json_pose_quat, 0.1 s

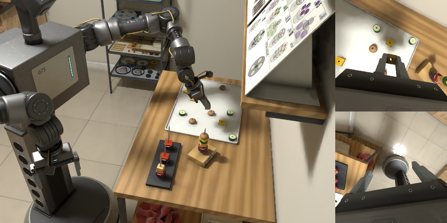R 402 -309 224, 0 0 -100, -57 -82 0, 110. L 621 406 125, 48 27 -83, 48 -88 0, 24. Base. Camera 1005 -741 1053, -35 69 -63, 88 48 3
{"right": {"position": [0.402, -0.309, 0.224], "rotation": [0.000, -0.954, 0.300, 0.000], "gripper": 0.110}, "left": {"position": [0.621, 0.406, 0.125], "rotation": [0.072, -0.927, -0.239, -0.279], "gripper": 0.024}, "base": [0.000, 0.000, 0.000]}

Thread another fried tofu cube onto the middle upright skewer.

{"left": {"position": [0.609, 0.346, 0.139], "rotation": [0.067, -0.934, -0.218, -0.276], "gripper": 0.000}}
